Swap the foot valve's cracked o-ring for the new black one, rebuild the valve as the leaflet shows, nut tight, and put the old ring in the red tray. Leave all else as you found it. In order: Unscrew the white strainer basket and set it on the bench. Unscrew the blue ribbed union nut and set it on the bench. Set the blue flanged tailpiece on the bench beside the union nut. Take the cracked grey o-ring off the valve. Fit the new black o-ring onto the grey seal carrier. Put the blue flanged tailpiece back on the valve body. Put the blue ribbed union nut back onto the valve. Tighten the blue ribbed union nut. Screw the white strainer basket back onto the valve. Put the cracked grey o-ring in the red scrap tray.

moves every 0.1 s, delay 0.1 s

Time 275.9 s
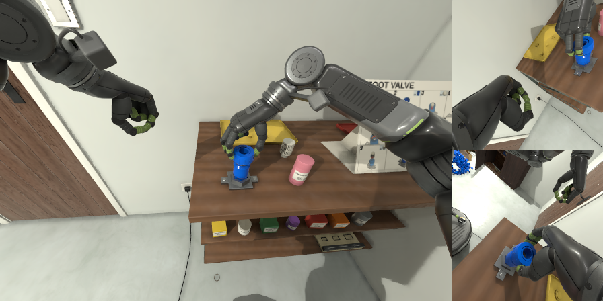C538 R514561329499600499401499484050t516514624i524579625m506579625r490543556l478542550e596538293 L454548325500600499463499407000t517460606i519449607m507456567r490458559l479459554e391543266 E492522

R500501499
R501501498
R501501498
R501501499t500524495
R501501499
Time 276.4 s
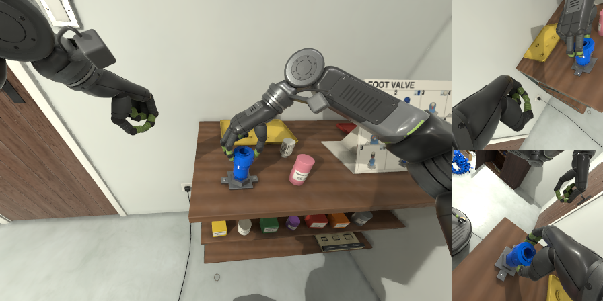C538 R514562328499600499401499484050t516514624i524579625m506579625r490543556l478542550e596539293 L454548325500600499463499407000t517460606i519449607m507456567r490458559l479459554e391543266 E492522

R501502499
hold
R500501499
R500501499
R500502499
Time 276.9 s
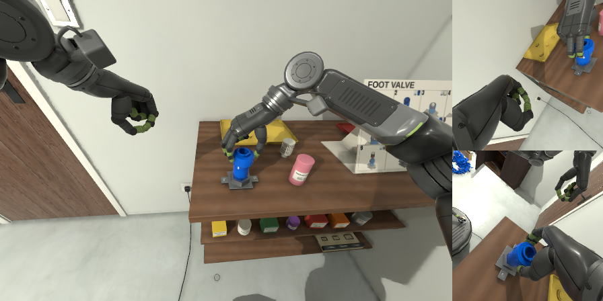C538 R514563328499600499401499484050t514514624i524579625m506579625r490543556l478542550e597540293 L454548325500600499463499407000t517460606i519449607m507456567r490458559l479459554e391543266 E492522

R500502499
Rt503522495i499487498m500487496
R501501499
hold
R500499499
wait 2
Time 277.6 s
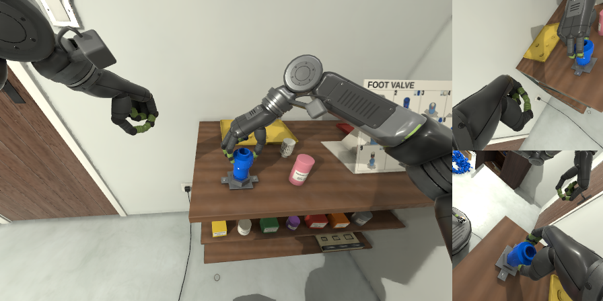C538 R514564329499600499401499484044t514518624i524576625m506577625r490543556l478542550e597540293 L454548325500600499463499407000t517460606i519450607m507456567r490458559l479459554e391543266 E492522

hold
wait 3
R501499498500503500500
R501500498500507499500
R501500499500510499500
R501501499500512500500
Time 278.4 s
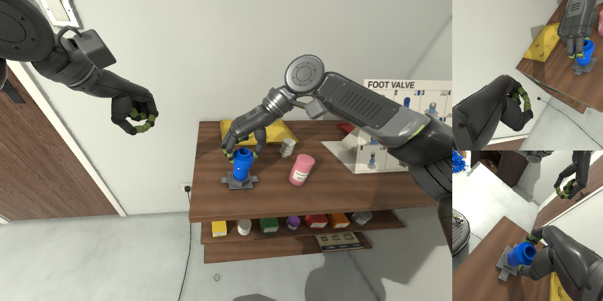C538 R514564328499600499400499492044t514518624i525576625m506577625r490543556l478542550e598539292 L454548325500600499463499407000t517460606i519450607m507456567r490458559l479459554e391543266 E492522

R501501499500514500500
R501500499500515500500
R501501499500515499500
R501501499500516499500t505523495i498488498m500487497
R501500499500517499500
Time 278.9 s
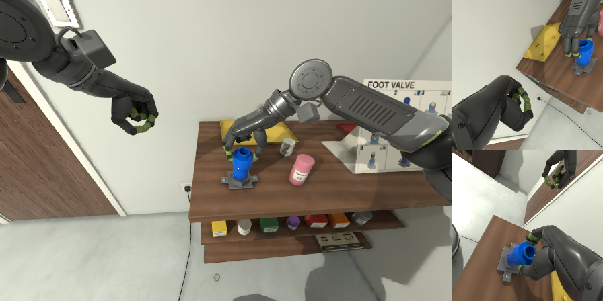C538 R514564328499600499401499517044t514518624i524576625m506577625r490543556l478542550e602538289 L454548325500600499463499407000t517460606i519450607m507456567r490458559l479459554e391543266 E492522

R501501499500518500500
R501501498500518500500
R501500498500518499500
R500500498500519499500
R500501499500519499500
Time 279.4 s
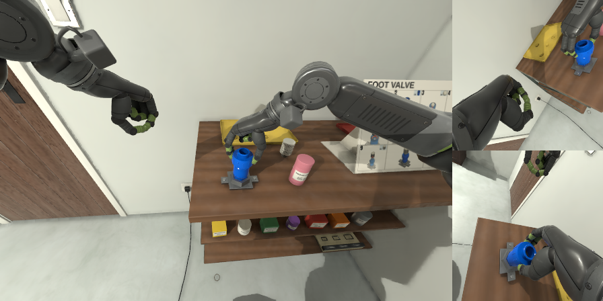C538 R514564328499600500412499547044t515518624i524577625m506577625r490543556l478542550e604535287 L454548325500600499463499407000t517460606i519450607m507456567r490458559l479459554e391543266 E492522

R501501499500520500500
R501501499500520500500
R500500498500520499500
R500500498500520499500
R500501499500521499500
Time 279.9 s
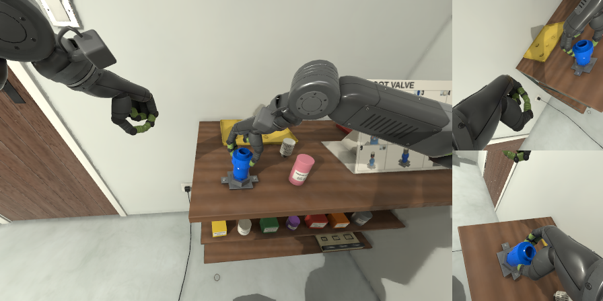C538 R514564328499600500433499574044t515518624i524577625m506577625r490543556l478542550e603531286 L454548326500600499463499407000t517460606i519450607m507456567r490458559l479459554e391543266 E492522

R500501499500521500500
R500501498499521500500
R500500499499521500500t502523495
R500500499499520499500
R500501498500520499500
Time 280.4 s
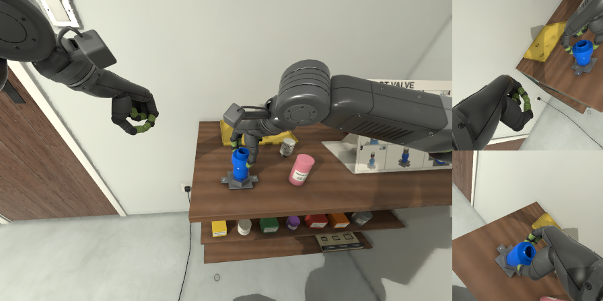C538 R513564328498600500463499593044t515518624i524576625m506577625r490543556l478542550e599527287 L454548326500600499463499407000t517460606i519450607m507456567r490458559l479459554e391543267 E492522

R500501498500520499500
R500500499500520499500
R500500499499519500500
R501501499499519500500
R501501499500519500500
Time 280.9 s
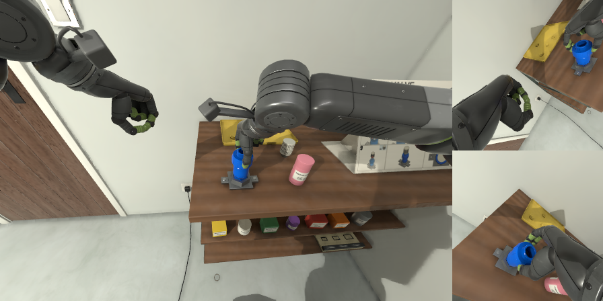C538 R513565328499600501496499600044t515518624i524576625m506577625r490543556l478542550e592523290 L454548326500600499463499407000t517460606i519450607m507456567r490458559l479459554e391543267 E492522

R500500499500518499500
R500500499499518499500
R500501499499517500500
R501501499500516500500
R501500499500516500500
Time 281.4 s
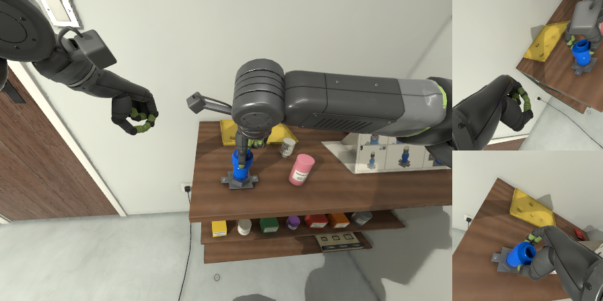C538 R513565328499600502526499597043t515518624i524576625m506577625r490543556l478542550e585520292 L454548326500600499463499407000t517460606i519450607m507456567r490458559l479459554e391543267 E492522

R500500499499515500500
R500500500499514500500
R501501499500513500500
R501501499500512500500
R501500499500509500500
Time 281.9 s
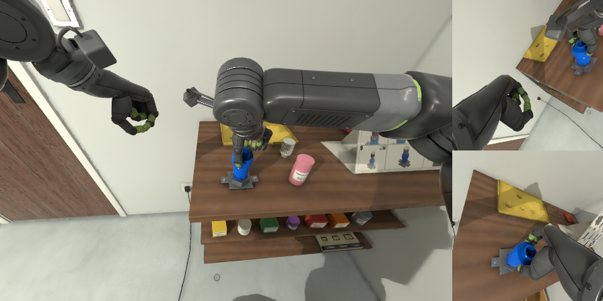C538 R513565328500600502548499588043t515518624i524576625m506577625r490543556l478542550e579518293 L454548326500600499463499407000t517460606i519450607m507456567r490458559l479459554e391543267 E492522

hold
hold
R501501499
hold
hold
R501499499500500500500
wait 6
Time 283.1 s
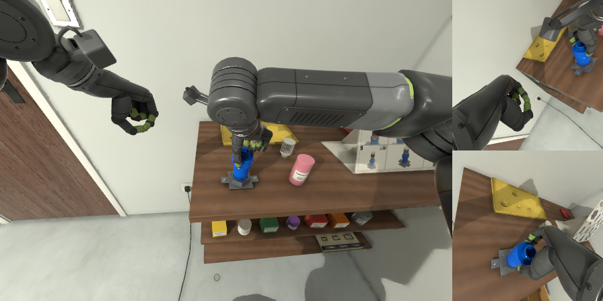C538 R513564328500600502552499586046t514516624i524577625m506577625r490543556l478542550e578518293 L454548326500600499463499407000t517460606i519450607m507456567r490458559l479459554e391543267 E492522

hold
Rt501520496i499490499m500489497
Rt500509499i499495500m500495499
Rt500499500i500501500m500501500
Rt500499500
Rt500499500i500502500m500502500
Rt500499500i500502500m500503500
Rt500497500i500504500m500504500
Rt500490500i500509500m500509500r500498504l500498504
Rt501490500r500499505
Rt501494500r500499505l500499504
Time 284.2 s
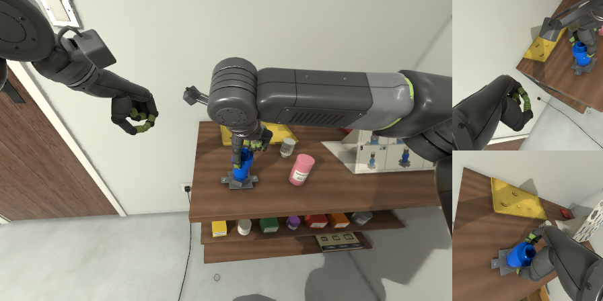C538 R513565327500600502552499586063t515507624i524586625m506586626r490542559l478540553e578518293 L454548325500600499463499407000t517460606i519450607m507456567r490458559l479459554e391543266 E492522

Rr500499506l500499505
Rl500499505
Rr500499504
hold
hold
R500500499499490500500e507494495
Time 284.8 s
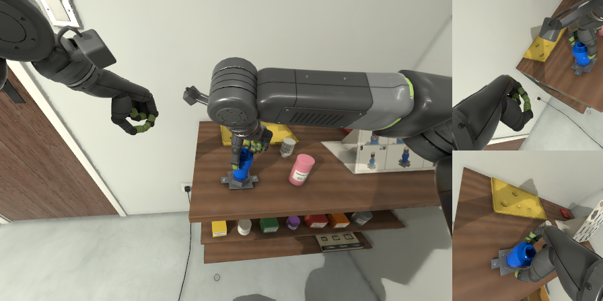C538 R513565327500600502552499586066t515506624i524587625m506587625r490540566l478539559e578518293 L454548325500600499463499407000t517460606i519450607m507456567r490458559l479459554e391543266 E492522

R500501499499480500500
R501500499500473500500e523501492
R501501499500470500500
R501499500500467500500
R500498499500464500500
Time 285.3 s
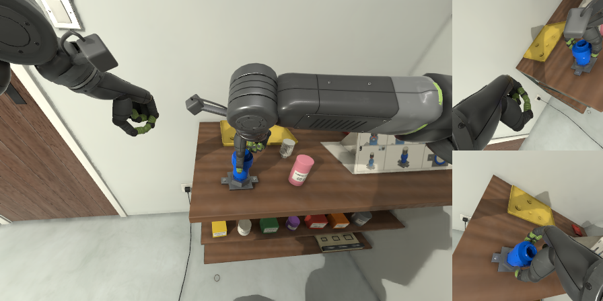C538 R513566327500600501515500599066t515506624i524587625m506587625r490540566l478539559e589520290 L454549326500600499463499407000t517460606i519450607m507456567r490458559l479459554e391543267 E492522

R501499499500462501500
R501499499500461501500
R501499499500460501500
R500499499500458500500
R501499500500457500500
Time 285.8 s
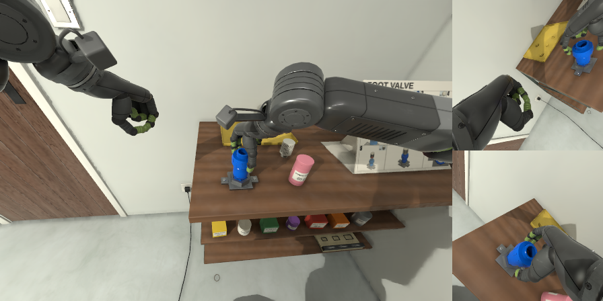C538 R513565327499600500450500587066t515506624i524587625m506587625r490540566l478539559e602531287 L454549326500600499463499407000t517460606i519450607m507456567r490458559l479459554e391543267 E492522

R501498500500456501500
R501498500500456501500
R500499499501457501500e496516508
R500500499501457500500
R500499500500457500500
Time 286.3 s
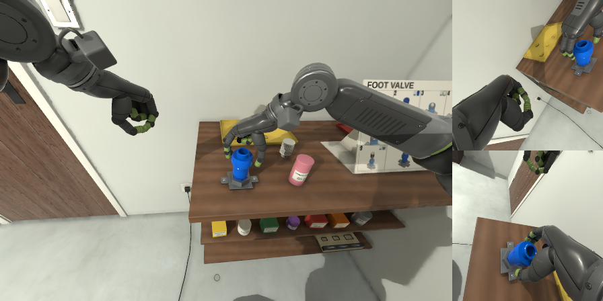C539 R514564327499600499404499529066t515506624i524587625m506587625r490540566l478539559e602539289 L454547325500600499463499407000t517460606i519450607m507456567r490458559l479459554e391543267 E492522

R500498499500458500500
R500499498500460500500e474507516
R500500499500461500500
R499499499500463500500e469500514
R500501499500465500500e469497513
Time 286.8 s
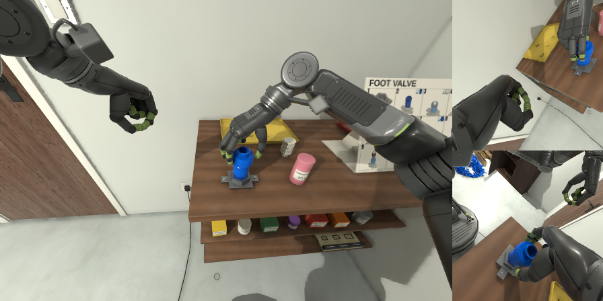C538 R514564329499600499408499460066t515506624i524587625m506587625r490540566l478539559e590543297 L454548325500600499463499407000t517460606i519450607m507456567r490458559l479459554e391542266 E492522

R500498499501468500500
R500499499501471500500
R500499499500475500500
R500500499500484499500
hold
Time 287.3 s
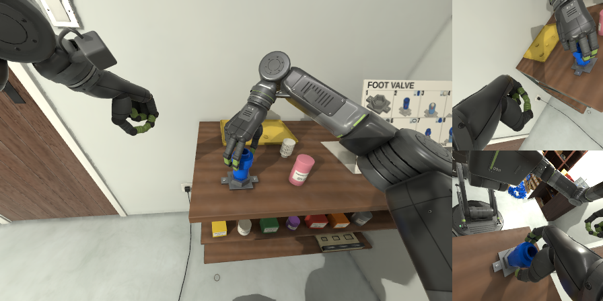C538 R514565329499600499439498420066t515506624i524587625m506587625r490540566l478539559e578542301 L454549325500600499463499407000t517460606i519450607m507456567r490458559l479459554e391543266 E492522

R501499499
hold
hold
R500498499t500503500i499499500m500499500
R499497499t500509500i499496500m500496499r500500499l501500499
Rt500506500i500495500m500495500r501500500l501500501
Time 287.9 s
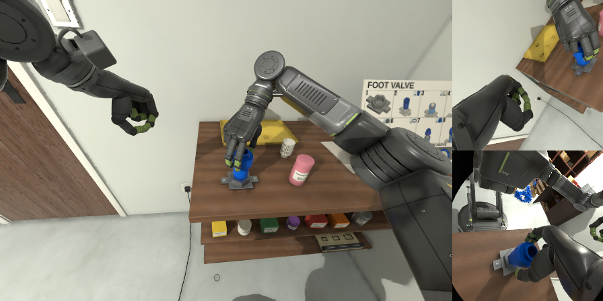C538 R514565329500600499441499419065t515507624i524587625m506587625r490540566l478539559e577542301 L454548325500600499463499407000t517460606i519450607m507456567r490458559l479459554e391543266 E492522

Rt500505500i500495500m500495500
Rt500504500i500495500m500495500r500500501l500500501
Ri500495500m500495500
Rt500499500i500499500m501500500
Rt500507500i500497500m500497500r500500499l500500499
R501499499t500515498i499494499m500494498r500500497l500500497
Rt501522497i499491499m499490498
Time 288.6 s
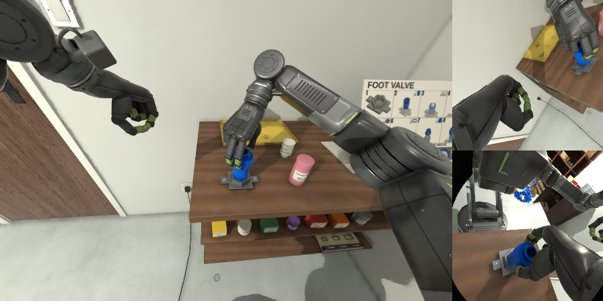C538 R514565329500600499441499419053t515513624i524581626m506581625r490540566l479539559e577542301 L454549325500600499463499407000t517460606i519450607m507456567r490458559l479459554e391543266 E492522

Rt501520497i499491499r500500497l501500497
Rt501521497i499489499m500489498r500500497l501501497
hold
Rr500500497l500500498
Rr500501497l500500498
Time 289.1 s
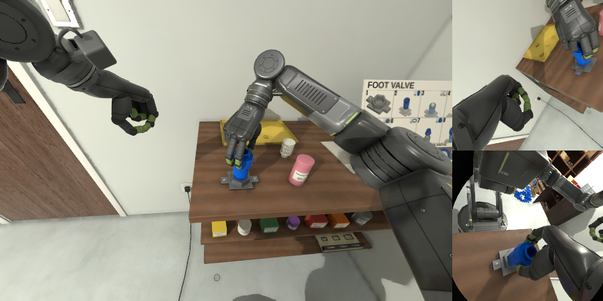C538 R514565329500600499441499419050t515514625i524580625m506580625r490540561l480540554e577542301 L454548325500600499463499407000t517460606i519450607m507456567r490458559l479459554e391543266 E492522

R500499499500502500500
R500500499500507500500r500501497l500501498
R501500499500510500500
R501501499500512501500
R501501499500513501500t502521496r500501499l500501499
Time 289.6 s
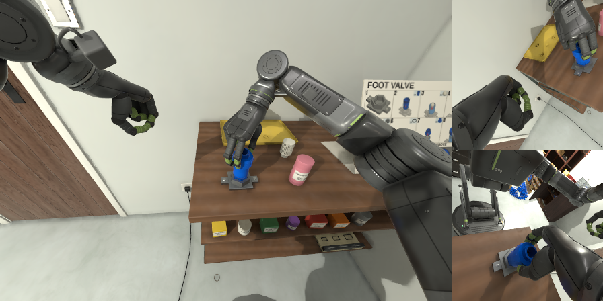C538 R514565329500600499432499426050t515515624i524580625m506580625r490541557l479540552e580543301 L454548326500600499463499407000t517460606i519450607m507456567r490458559l479459554e391543266 E492522

R500501499500514500500
R500500499500515500500
R500500499500515500500
R501501499500516500500
R501500499500516500500
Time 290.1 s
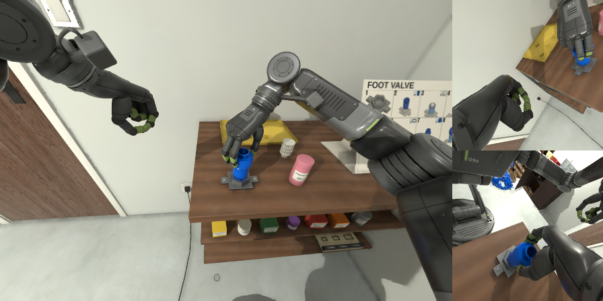C538 R514565329500600499416499446050t515515624i524580625m506580625r490542557l479541551e587544298 L454549326500600499463499407000t517460606i519450607m507456567r490458559l479459554e391543266 E492522

R500500499500517500500
R500500499500517500500
R501500499500518500500
R501500499500518500500
R500500499500519500500
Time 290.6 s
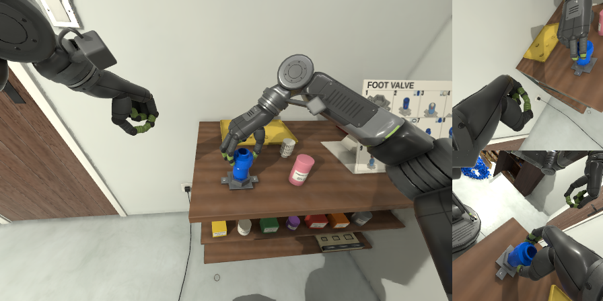C538 R514565329500600499404499473050t515515624i524580625m506580625r490542557l479541551e594544295 L454549326500600499463499407000t517460606i519450607m507456567r490458559l479459554e391543267 E492522

R500500500500519500500t503521497r499501499l500501500
R501500500500519500500
R501500499501520500500
R501500499501520500500
R501500499500520500500
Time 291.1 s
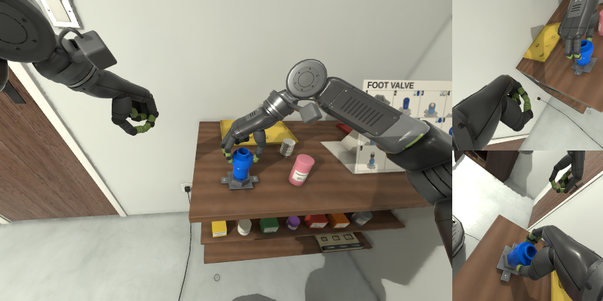C538 R514565328499600500400499507050t516515625i524580625m506580625r489543556l478542551e600542292 L454549326500600499463499407000t517460606i519450607m507456567r490458559l479459554e391543267 E492522

R501500499500521500500
R500500499500521500500
R501500499500521500500
R501500499500521500500
R501500499500521500500
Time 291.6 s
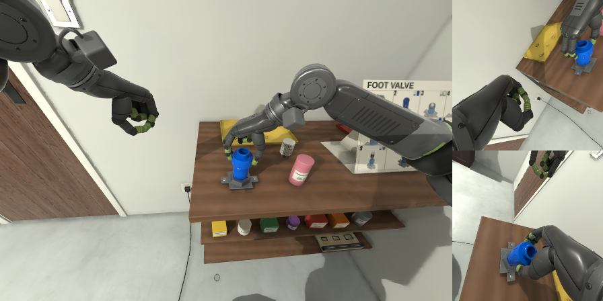C538 R514565328499600499409499542050t516515625i524580625m506580625r489543556l478542551e603540289 L454549326500600499463499407000t517460606i519450607m507456567r490458559l479459554e391543267 E492522

R501500499500521500500
R501500499500521500500
R501500500500521499500
R500500500500521499500
R500500499500521500500
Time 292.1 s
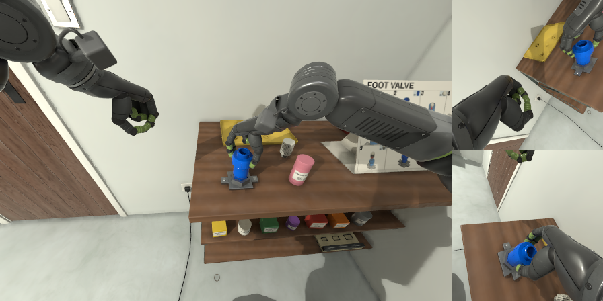C538 R514565328499600500430500571050t517515625i524580625m506580625r489543556l478542551e603536288 L454549326500600499463499407000t517460606i519450607m507456567r490458559l479459554e391543267 E492522

R501500499500521500500
R501500499500520499500
R500500499500520499500t500521496
R500500499500520500500
R501500499501520500500
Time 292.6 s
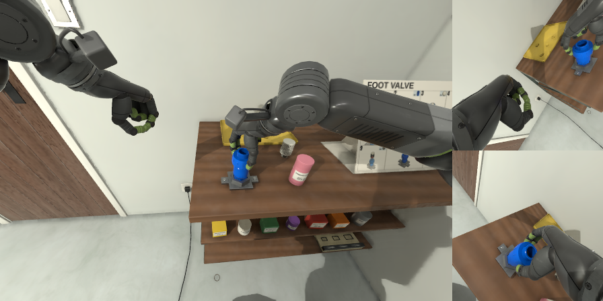C538 R513565328499600500460499591050t516515625i524580625m506580625r489543556l478542551e599532289 L454549326500600499463499407000t517460606i519450607m507456567r490458559l479459554e391543267 E492522

R501500499500520500500
R501500499500519499500
R501500500500519499500
R501500500500518499500
R501500499500518500500
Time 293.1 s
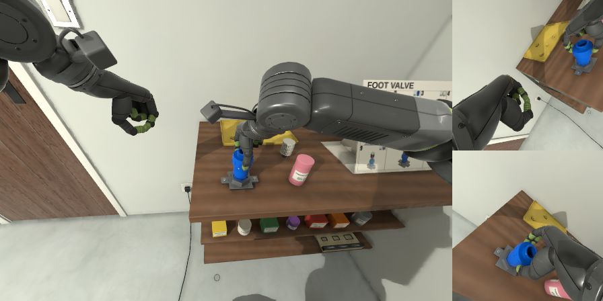C538 R513565328499600501492499600050t516515624i524580625m506580625r489543556l478542551e593528292 L454549326500600499463499407000t517460606i519450607m507456567r490458559l479459554e391543267 E492522

R501500499500518500500
R501500499500518500500
R501500499500517500500
R501500499500516500500
R501500499500515499500
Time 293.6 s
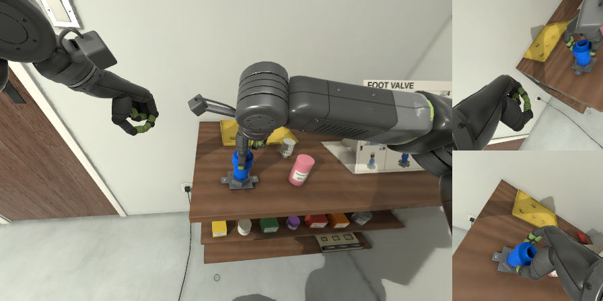C538 R513565328499600501521499598050t516515624i524580625m506580625r489543556l478542551e586526294 L454549326500600499463499407000t517460606i519450607m507456567r490458559l479459554e391543267 E492522

R501500499500515499500
R501500499500514500500
R501500499500513500500
R501500499499512500500
R501500499500512500500
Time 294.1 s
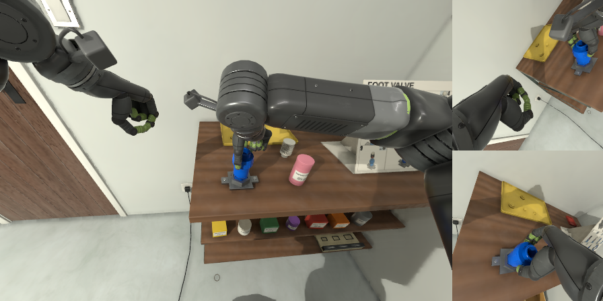C538 R512565328499600501544499590050t516515624i524580625m506580625r489543556l478542551e580524296 L454549326500600499463499407000t517460606i519450607m507456567r490458559l479459554e391543267 E492522

R501501499500509499500
R501500499500505499500
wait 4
Rt500511498i499495499m500495499
Rt501500500i500499500m500499500
Rt500499500i500501500m500501500
R501500499t500499500i500502500m500502500
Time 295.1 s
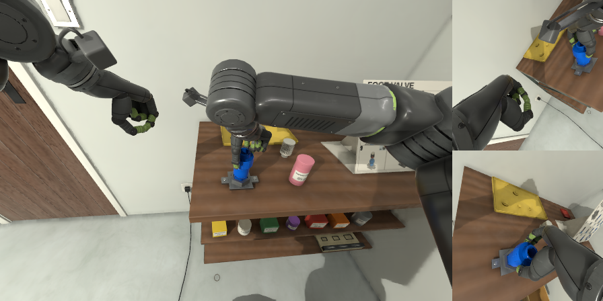C538 R512565328500600501551499586053t516512624i524580625m506581625r489543556l478542551e577524296 L454549326500600499463499407000t517460606i519450607m507456567r490458559l479459554e391543267 E492522

Rt500499500i500503500m500503500
Rt500498500i500503500m500503500
Rt499493500i500506500m500506500r500498503l500498502
Rt499493500m500504500r501497504l500499503
Rt499496500m500503500r500498507l501498506
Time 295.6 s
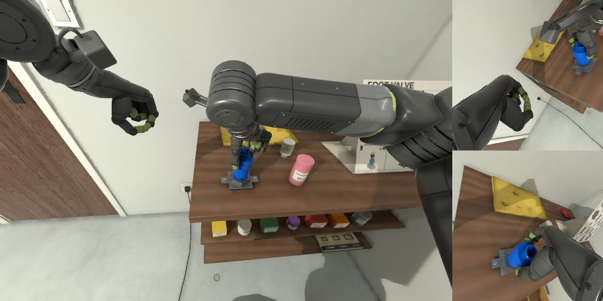C538 R512566328500600501551499586065t515506624i524587625m506587625r490541558l478541553e577524296 L454548326500600499463499407000t517460606i519450607m507456567r490458559l479459554e391543266 E492522

Rr500499505l500499503
Rt500501500r500500504
Rl500500502
Rr500500502
Rr500500502
Rl500500502
R500499499500499500500
R500499499500490500500l500499501e508494495
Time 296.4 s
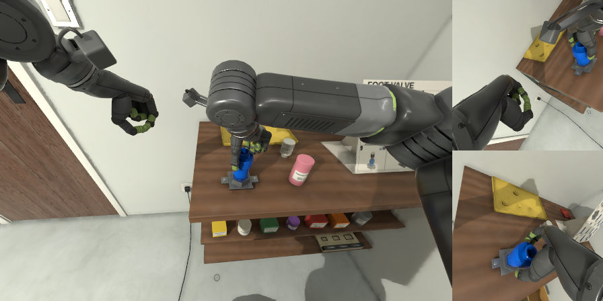C538 R512566328500600501551499586066t515506624i524588625m506587625r490540566l478540559e577524296 L454549326500600499463499407000t517460606i519450607m507456567r490458559l479459554e391543266 E492522

R501499499500481500500e517486488
R502498499500474501500e524487485
R501499499500470501500
R500498499500467501500
R500499499500465500500
